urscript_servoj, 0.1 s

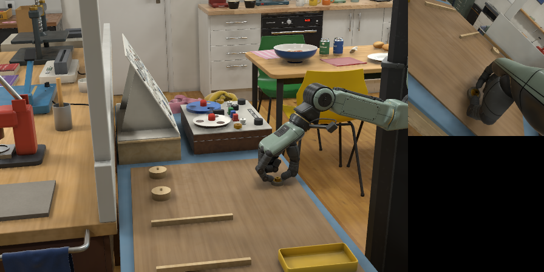R joints 49 -8 117 3 -69 -5, 395 -314 16, 3 -3 -100, 72 -70 5, 11, tips 23 35 128, 24 78 130, 8 52 89, -14 48 80. Torso joints 720. Base. Camera 1725 138 656, -84 -43 -34, -45 89 -2
servoj([0.8527, -0.1481, 2.0467, 0.0553, -1.2095, -0.0838])
rq_move(230)
set_thumb([0.023, 0.035, 0.128])
set_index([0.024, 0.078, 0.130])
set_middle([0.008, 0.052, 0.089])
set_ring([-0.014, 0.048, 0.080])
set_torso([0.720])
set_base([0.000, 0.000, 0.0000])

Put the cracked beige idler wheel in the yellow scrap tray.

servoj([0.8530, -0.1482, 2.0457, 0.0556, -1.2079, -0.0844])
rq_move(245)
set_thumb([0.023, 0.040, 0.128])
set_index([0.024, 0.075, 0.130])
set_ring([-0.014, 0.048, 0.079])
set_base([0.000, 0.000, -0.0002])
